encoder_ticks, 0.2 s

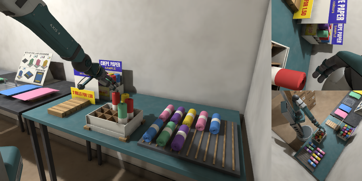R joints 55 15 120 -12 -58, 373 -491 169, -14 -70 -70, 97 -22 3, 45, tips 15 17 124, 21 76 125, 4 77 126. Torso joints 558. Base. Camera -407 -233 432, 85 -41 -32, -43 -90 0
2679,2218,3412,1907,1388,45,15,17,124,21,76,125,4,77,126,558,0,0,2048

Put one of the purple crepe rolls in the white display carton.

2703,2211,3410,1921,1466,45,15,17,124,21,76,125,4,77,126,558,0,0,2048
